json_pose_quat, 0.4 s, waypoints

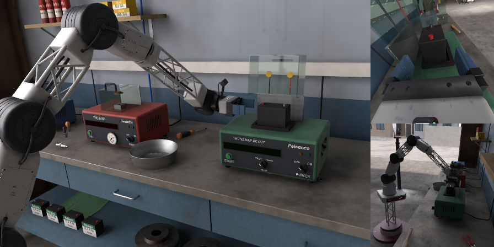R 925 376 1090, 71 -70 -3, -71 -71 0, 92. Camera 400 -825 1466, 20 93 -32, 97 -24 -7
{"arm": {"position": [0.925, 0.376, 1.090], "rotation": [0.265, 0.663, -0.274, 0.645], "gripper": 0.092}}

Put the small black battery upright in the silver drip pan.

{"arm": {"position": [0.969, 0.333, 1.075], "rotation": [0.266, 0.660, -0.273, 0.648]}}
